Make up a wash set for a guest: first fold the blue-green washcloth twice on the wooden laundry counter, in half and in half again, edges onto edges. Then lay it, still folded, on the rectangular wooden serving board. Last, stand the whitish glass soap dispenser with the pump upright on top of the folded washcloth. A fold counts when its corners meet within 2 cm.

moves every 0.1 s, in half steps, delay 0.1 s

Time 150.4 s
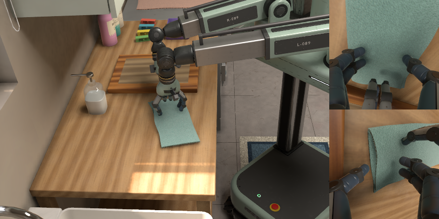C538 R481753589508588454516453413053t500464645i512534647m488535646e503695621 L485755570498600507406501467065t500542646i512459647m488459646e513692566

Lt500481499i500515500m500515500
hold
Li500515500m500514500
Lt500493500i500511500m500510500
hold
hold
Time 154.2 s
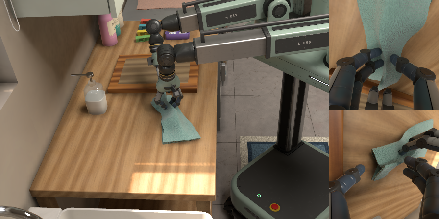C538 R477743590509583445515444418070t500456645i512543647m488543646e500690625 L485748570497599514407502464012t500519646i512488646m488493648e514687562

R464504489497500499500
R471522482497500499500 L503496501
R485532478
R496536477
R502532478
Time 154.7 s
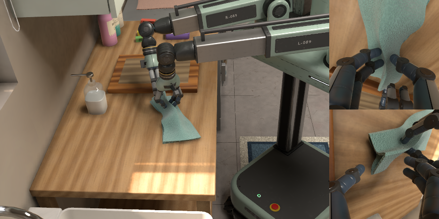C538 R473747587510582444514443419070t500456645i512543647m488543646e493694623 L485747570497599514407502464012t500519646i512488646m488493648e514686562

R503524485
R504514491
hold
hold
hold
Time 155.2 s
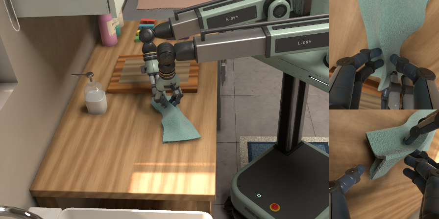C538 R473750584510582444514443419070t500456645i512543647m488543646e493696622 L485747570497599514407502464012t500519646i512488646m488493648e514686562

R503502498502498492500t500506500i500494500m500494500
R503504498503498482500t500512500i500488500m500488500
R503504498505498472500t500512500i500488500m500488500
R504506500504500468500t500512500i500488500m500488500
R503506498504500466500t500502500i500498500m500499500
R501506495501502465500t500505499i500495499m500496499
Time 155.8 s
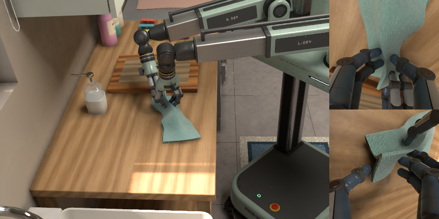C538 R473751584523581446506444418042t500470646i512530647m488529647e485698620 L485747570497599514407502464012t500519646i512488646m488493648e514686562

R500506491500502468500t500509498i500493498m500493499
R499506489499502473500t500510498i500492499
R500506488498502480500i500493499m500494499
R502506487497502486500t500506499i500492499m500495499
R504506486495502491500t500506499m500495499
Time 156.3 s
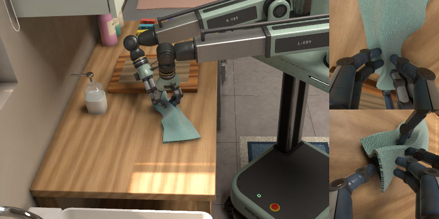C538 R473752582538575445493443418032t500476644i512526646m488524646e476702619 L485747570497599514407502464012t500519646i512487646m488493648e514686562

R505504488495502496500i500492498m500495499
R506504490495502499500t500506498m500495499
R505502493i500492498
R503500494
Rt500506499
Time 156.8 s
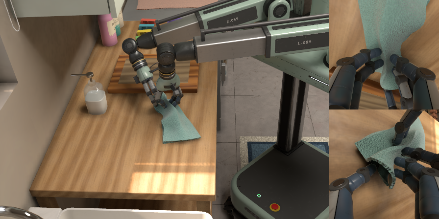C538 R474753580539572442490441420029t500478644i512525646m488522646e476704619 L485747570497599514407502464012t500519646i512487646m488493648e514686562

Ri500493499
R503500498
Ri500493499m500496499
Rt500505499i500494499
Rt500504499i500495499m500497500
Rt500503499i500496499m500498500
R502500503500502500500t500501499i500498499m500500501
R500498509501506497500t500494500i500504500m500507500
R500494516502512496500t500487500i500512500m500514500
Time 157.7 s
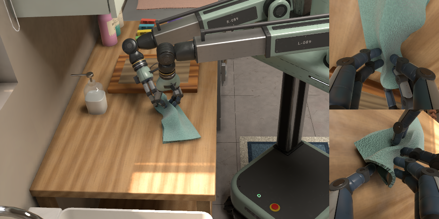C538 R474752580539571442490441420031t500475645i512525646m488523647e476704619 L485747570497599514407502464012t500519646i512487646m488493648e514686562

R497492523504520495500t500486500i500514500m500515500
R497492527507524496500t500489500
R498492529509528495500
R499494523506530494500
R501496518504530495500
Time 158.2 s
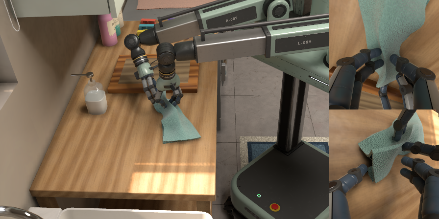C538 R472751585533572439476444421061t500460645i512539646m488538647e480702625 L485747570497599514407502464012t500519646i512487646m488493648e514686562

R500498512504530495500
R499498507504528495500
R499500503502528496500
R501500502501526497500
R500502500501526497500
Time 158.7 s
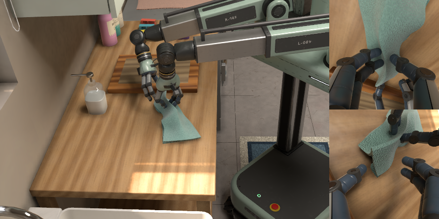C538 R472750587522573435457447426062t500460645i512539646m488538647e485701628 L485747570497599514407502464012t500519646i512487646m488493648e514686562

R497502499501526495500
R497502499501520495500
R498502501
R501502502501506497500
hold
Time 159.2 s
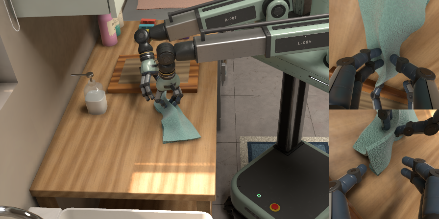C538 R471751587515573433446449433062t500460645i512539646m488538647e488701629 L485747570497599514407502464012t500519646i512487646m488493648e514686562

hold
R502500499
hold
R507502496502504499500
R509504492501508495500
R513508486502510492500
